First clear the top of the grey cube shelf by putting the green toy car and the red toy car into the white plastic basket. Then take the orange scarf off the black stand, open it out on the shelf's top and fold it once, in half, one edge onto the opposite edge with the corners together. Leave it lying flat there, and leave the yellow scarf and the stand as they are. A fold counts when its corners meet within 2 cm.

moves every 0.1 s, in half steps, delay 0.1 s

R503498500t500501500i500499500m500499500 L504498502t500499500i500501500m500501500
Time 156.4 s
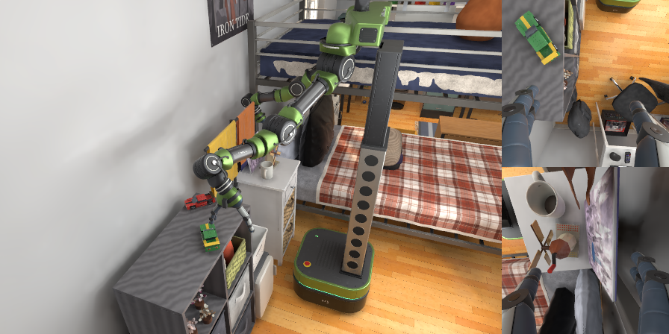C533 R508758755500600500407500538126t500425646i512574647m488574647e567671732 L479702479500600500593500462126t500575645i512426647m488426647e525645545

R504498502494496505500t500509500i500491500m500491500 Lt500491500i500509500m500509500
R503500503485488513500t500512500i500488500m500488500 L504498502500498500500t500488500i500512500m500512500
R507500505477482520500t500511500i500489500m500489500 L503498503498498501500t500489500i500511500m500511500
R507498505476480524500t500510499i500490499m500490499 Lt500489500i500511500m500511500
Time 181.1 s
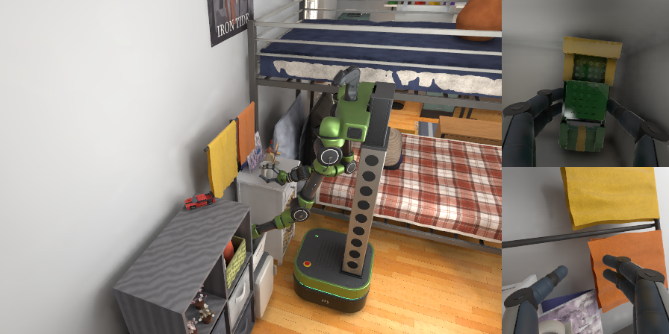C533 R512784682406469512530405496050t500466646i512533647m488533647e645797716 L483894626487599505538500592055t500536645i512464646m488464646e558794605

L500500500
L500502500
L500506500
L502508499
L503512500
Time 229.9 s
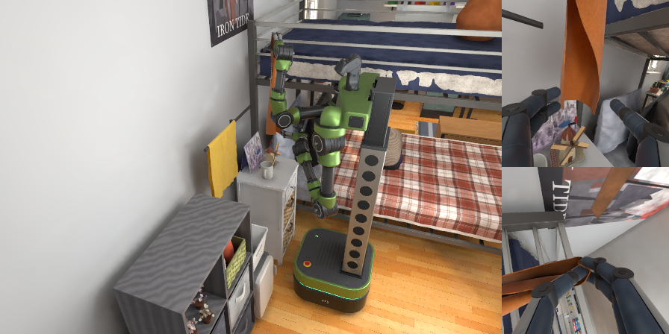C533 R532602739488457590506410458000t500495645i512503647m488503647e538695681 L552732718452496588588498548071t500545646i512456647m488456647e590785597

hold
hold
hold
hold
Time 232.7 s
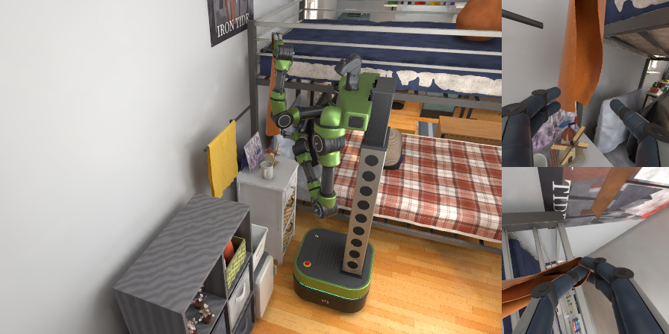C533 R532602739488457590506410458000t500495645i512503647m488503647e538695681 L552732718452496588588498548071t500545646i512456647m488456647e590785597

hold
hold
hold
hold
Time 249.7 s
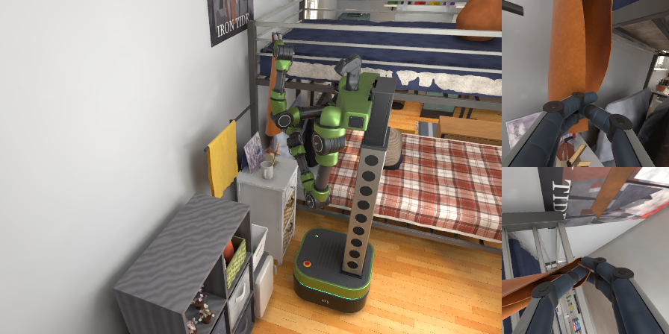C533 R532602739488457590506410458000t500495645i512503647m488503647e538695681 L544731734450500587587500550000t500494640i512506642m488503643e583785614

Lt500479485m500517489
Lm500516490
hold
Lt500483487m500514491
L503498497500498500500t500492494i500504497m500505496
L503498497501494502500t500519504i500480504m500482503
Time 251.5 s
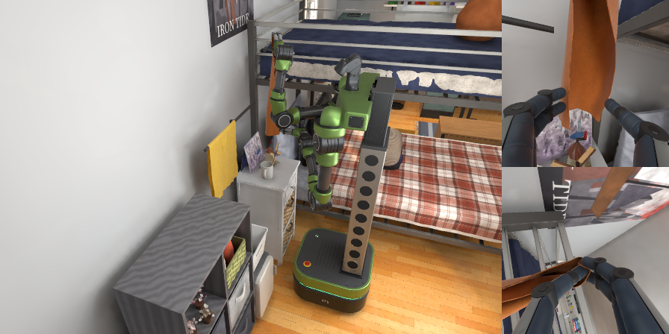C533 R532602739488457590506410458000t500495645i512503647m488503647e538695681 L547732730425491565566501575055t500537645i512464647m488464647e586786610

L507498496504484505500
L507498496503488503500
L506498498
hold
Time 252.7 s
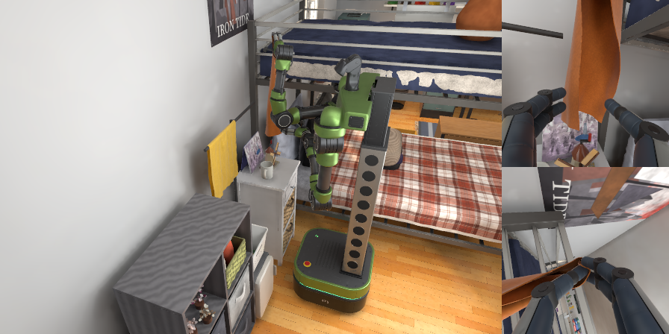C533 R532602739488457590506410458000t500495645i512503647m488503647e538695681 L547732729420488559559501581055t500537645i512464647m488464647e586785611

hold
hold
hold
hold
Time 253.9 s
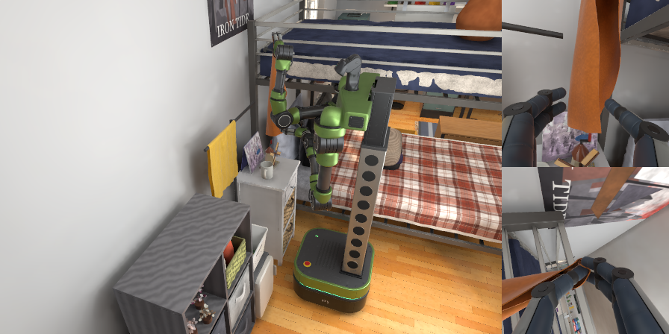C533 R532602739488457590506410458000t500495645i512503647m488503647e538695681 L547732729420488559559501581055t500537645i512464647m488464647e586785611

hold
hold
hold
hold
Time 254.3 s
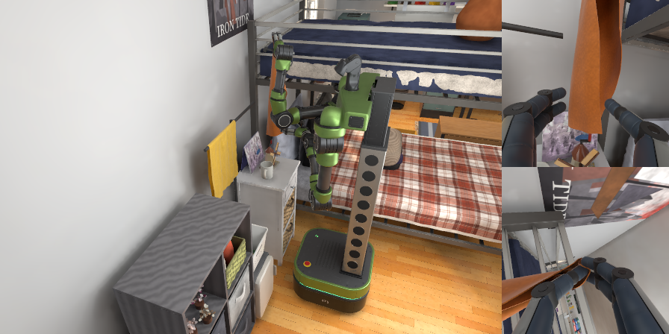C533 R532602739488457590506410458000t500495645i512503647m488503647e538695681 L547732729420488559559501581055t500537645i512464647m488464647e586785611

hold
hold
hold
hold
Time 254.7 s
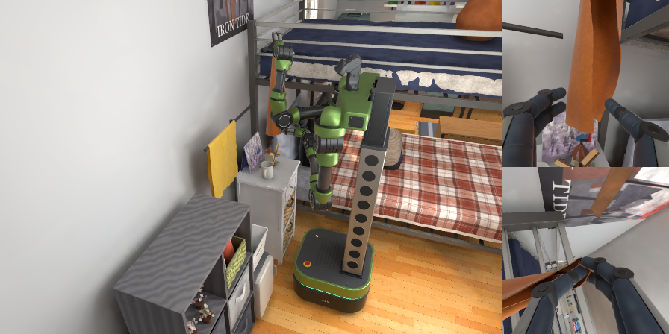C533 R532602739488457590506410458000t500495645i512503647m488503647e538695681 L547732729420488559559501581055t500537645i512464647m488464647e586785611

hold
hold
hold
hold
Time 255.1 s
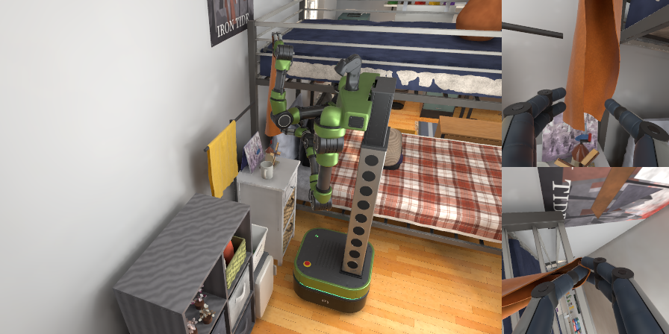C533 R532602739488457590506410458000t500495645i512503647m488503647e538695681 L547732729420488559559501581055t500537645i512464647m488464647e586785611

hold
hold
hold
hold
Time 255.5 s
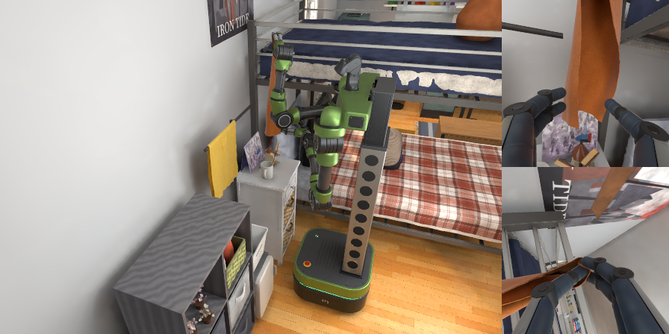C533 R532602739488457590506410458000t500495645i512503647m488503647e538695681 L547732729420488559559501581055t500537645i512464647m488464647e586785611

hold
hold
hold
L497500500t500498500i500503500m500503500
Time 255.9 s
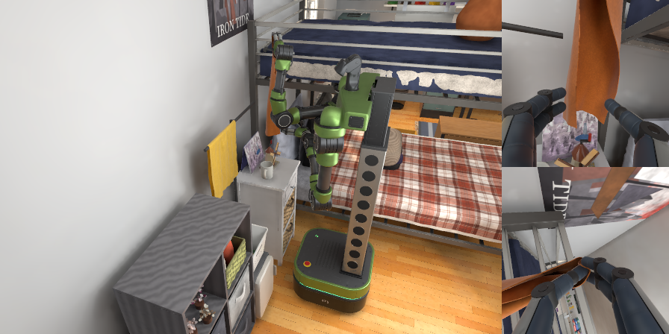C533 R532602739488457590506410458000t500495645i512503647m488503647e538695681 L547732729420488559559501581055t500537645i512464647m488464647e586785611

L493500501t500495500i500505500m500505500
L486500502i500505500m500505500
L481498503500500497500t500495500i500505500m500505500
L476498503t500499500i500501500m500501500
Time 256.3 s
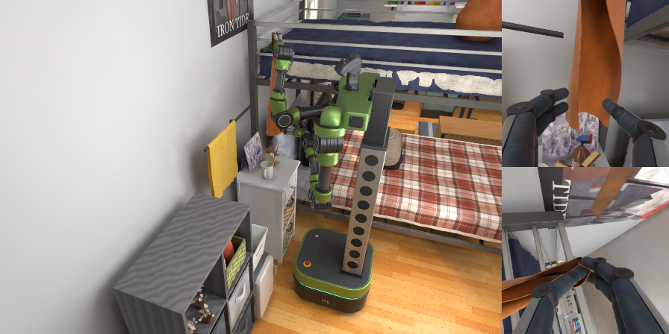C533 R532602739488457590506410458000t500495645i512503647m488503647e538695681 L545732730420488559559501581046t500532645i512469647m488469647e586785611

L474498504t500491498i500507498m500507498
L471500504499500498500t500498500i500502500m500502500
L474500504t500492498i500507499m500507499
L480500504500498497500t500502501i500499501m500499501
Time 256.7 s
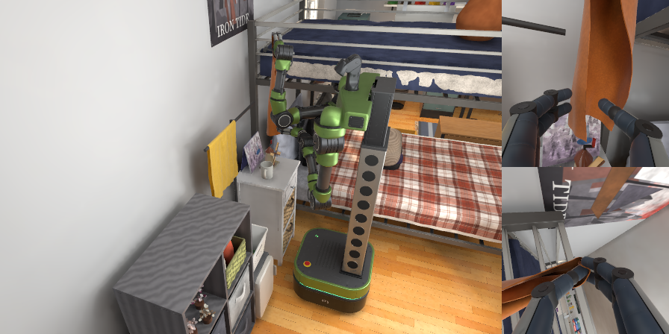C533 R532602739488457590506410458000t500495645i512503647m488503647e538695681 L540732730420490559559500581037t500527645i512473646m488474646e585785613

L487498503
L493498501499500498500
Li500499500
hold
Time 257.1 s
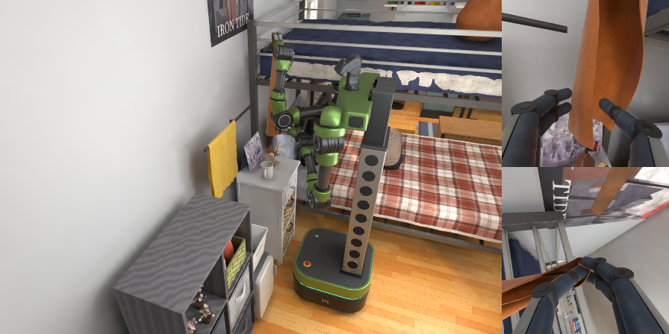C533 R532602739488457590506409458000t500495645i512503647m488503647e538695681 L538732731420491559559500581039t500529645i512472647m488473647e585785614

hold
hold
hold
hold
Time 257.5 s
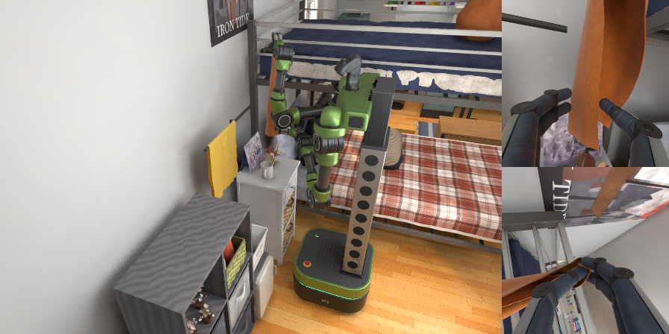C533 R532602739488457590506410458000t500495645i512503647m488503647e538695681 L538732731420491559559500581039t500529645i512472647m488473647e585785614

L504500499
hold
hold
hold
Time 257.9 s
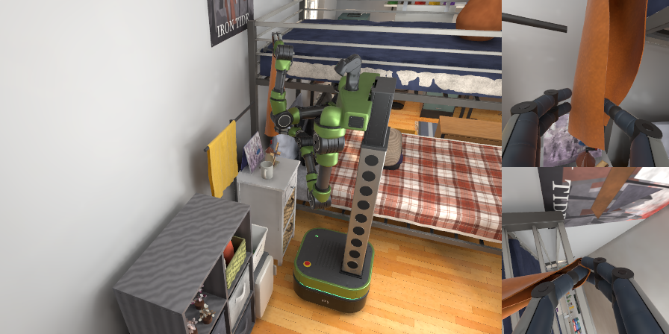C533 R532602739488457590506410458000t500495645i512503647m488503647e538695681 L538732731420491559559500581039t500529645i512472647m488473647e585785613

hold
hold
hold
hold
Lt500495500i500505500m500505500
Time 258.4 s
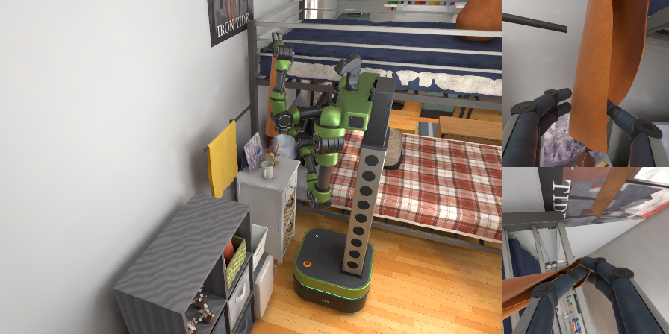C533 R532602739488457590506410458000t500495645i512503647m488503647e538695681 L538732731420491559559500581039t500529645i512472647m488473647e585785613

hold
Lt500495500i500505500m500505500
Lt500495500i500505500m500505500
Lt500495500i500505500m500505500
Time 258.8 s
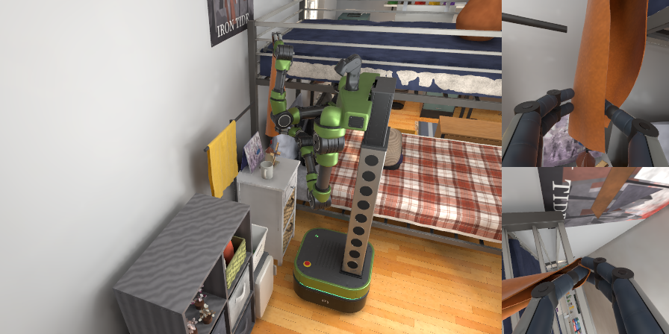C533 R532602739488457590506410458000t500495645i512503647m488503647e538695681 L538732731420491559559500581029t500524645i512477647m488477647e585785613

Lt500495500i500505500m500505500
Lt500495500i500505500m500505500
Lt500495500i500505500m500505500
Lt500495500i500505500m500505500
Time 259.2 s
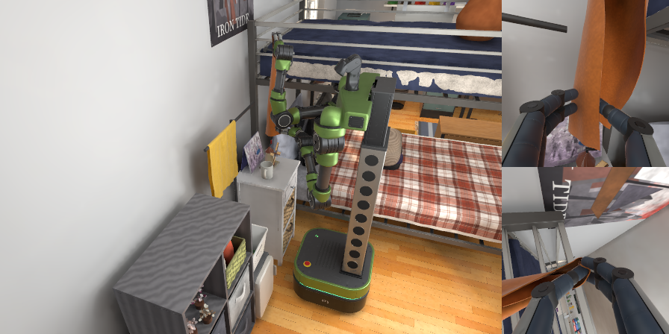C533 R532602739488457590506410458000t500495645i512503647m488503647e538695681 L538732731420491559559500581018t500518645i512483647m488483647e585785613

Lt500495500i500505500m500505500
Lt500495500i500505500m500505500
Lt500495500i500505500m500505500
Lt500495500i500505500m500505500
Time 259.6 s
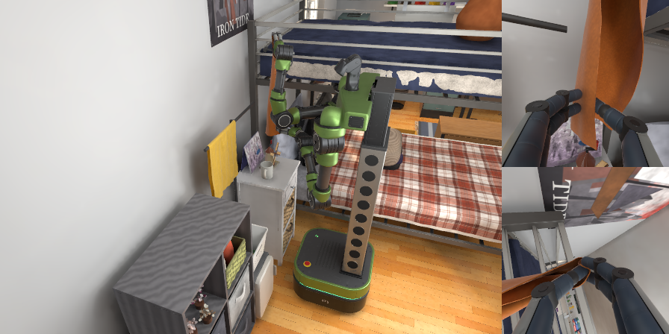C533 R532602739488457590506410458000t500495645i512503647m488503647e538695681 L538732731420491559559500581006t500512645i512488647m488489647e585785613

Lt500495500i500505500m500505500
Lt500495500i500505500m500506500
Lt500495500i500505500m500506500
Lt500495500i500506500m500506500
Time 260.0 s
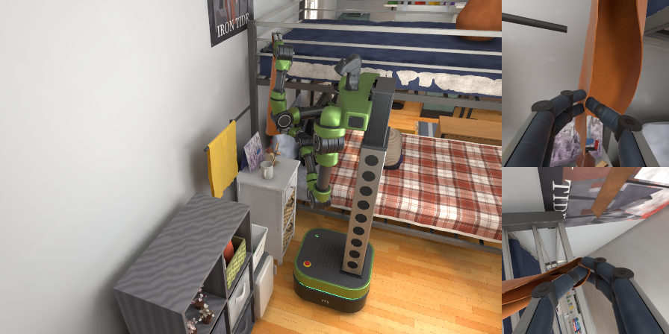C533 R532602739488457590506410458000t500495645i512503647m488503647e538695681 L538732731420491559559500581000t500507646i512493647m488494647e585785613

Lt500496499i500504499m500504499
Lt500485492i500512494m500513494
Lt500473483i500522488m500522487
Lt500466476i500528483m500529482
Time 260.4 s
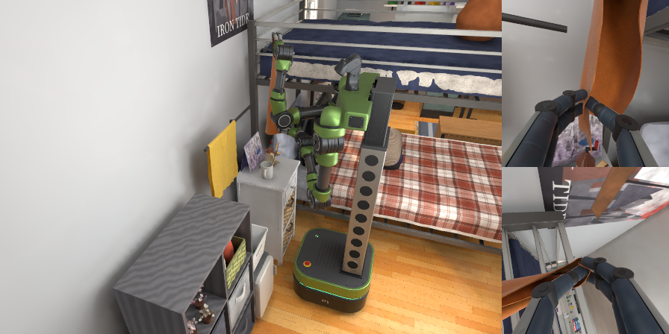C533 R532602739488457590506410458000t500495645i512503647m488503647e538695681 L538732731420491559559500581000t500506646i512495647m488496648e585785613

Lm500528483
L503500500
hold
hold
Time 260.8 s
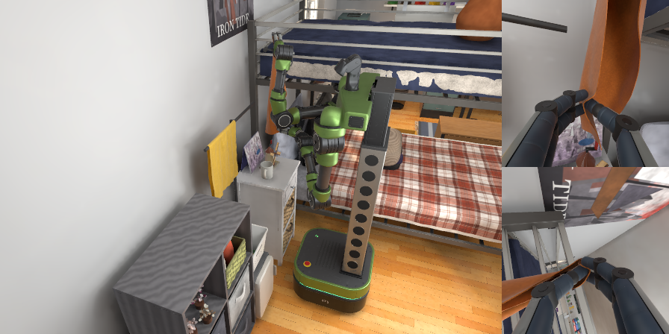C533 R532602739488457590506409458000t500495645i512503647m488503647e538695681 L538732731420491559559500581000t500505645i512496647m488496647e585785613

hold
hold
hold
hold
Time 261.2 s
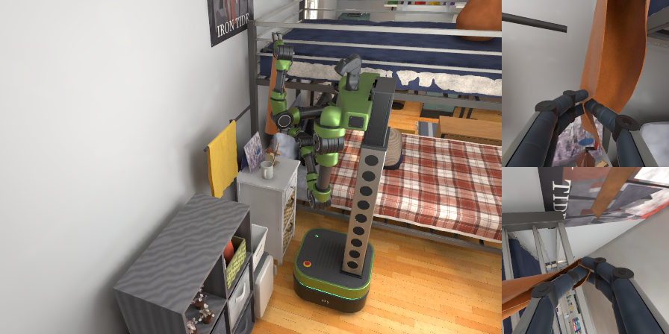C533 R532602739488457590506409458000t500495645i512503647m488503647e538695681 L538732731420491559559500581000t500505645i512496647m488496647e585785613

hold
hold
hold
hold
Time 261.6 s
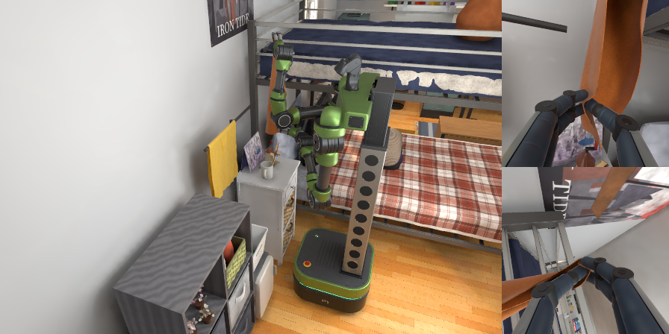C533 R532602739488457590506409458000t500495645i512503647m488503647e538695681 L538732731420491559559500581000t500505645i512496647m488496647e585785613

hold
hold
hold
hold
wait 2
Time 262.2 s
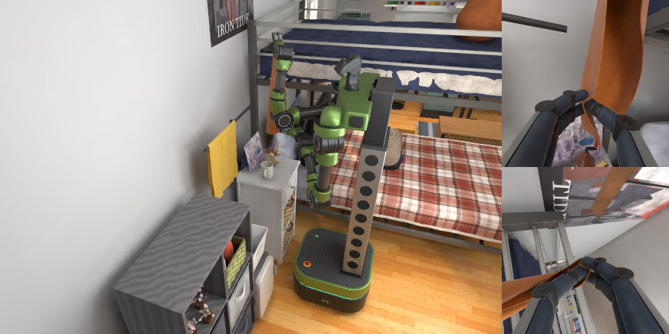C533 R532602739488457590506409458000t500495645i512503647m488503647e538695681 L538732731420491559559500581000t500505645i512496647m488496647e585785613

hold
hold
hold
hold
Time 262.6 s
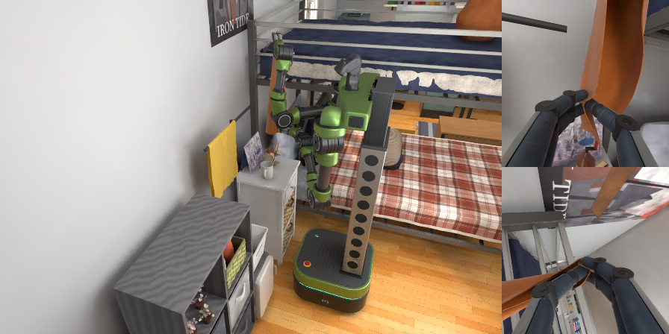C533 R532602739488457590506409458000t500495645i512503647m488503647e538695681 L538732731420491559559500581000t500505645i512496647m488496647e585785613

hold
hold
hold
hold
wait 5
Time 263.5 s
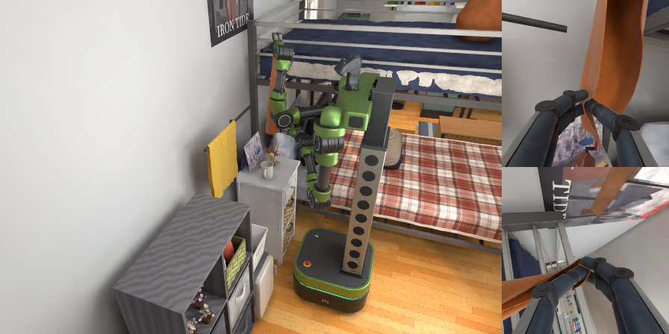C533 R532602739488457590506409458000t500495645i512503647m488503647e538695681 L538732731420491559559500581000t500505645i512496647m488496647e585785613

hold
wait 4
R501490492500498500500 L496488498500498500500
R498478483500494500500 L486476496498496501500
R494460468500490500500 L472456495495494504500
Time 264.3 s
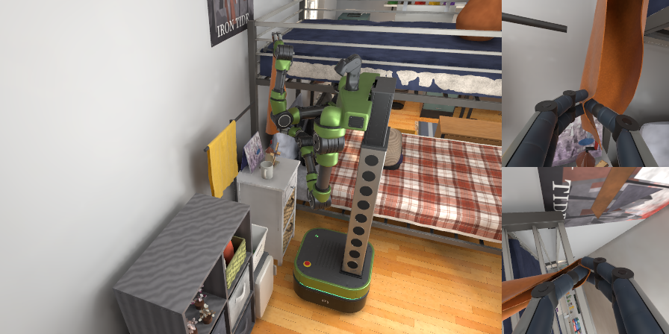C533 R532601739487458590506409458000t500495645i512503647m488503647e538694680 L537731731419491559559500581000t500505645i512496647m488496647e585785615

R487444455502486499500 L459438493494490505500
R481426439503480500500 L444416491492488507500
R476412428503476500500 L433402487490484506500
R474406422503472500500 L426394482488482508500
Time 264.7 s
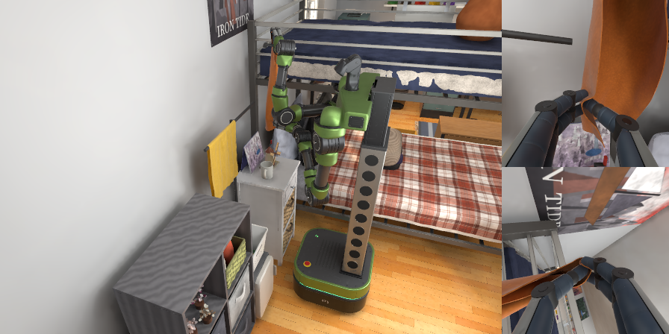C533 R529591731479457588510410458000t500495645i512503647m488503647e541683672 L530720729416491554554505584000t500505645i512496647m488496647e581783626

R471404419503472500500 L422392475488480508500
R468408419503470500500 L420394469488478508500
R466410418503470500500 L416396462490476506500
R464416420504470499500 L415402455490476506500
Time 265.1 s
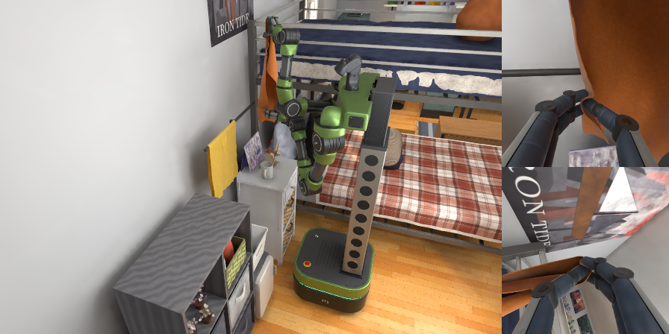C533 R523575717465456583517410460000t500495645i512503647m488503647e548668663 L516702725411490545543513589000t500505645i512496647m488496647e573776642

R464422423504470499500 L413410446490476506500
R462432427504470499500 L412422439490478506500
R461440428504470499500 L410432430490480504500
R461448431506472500500 L409444420489484502500
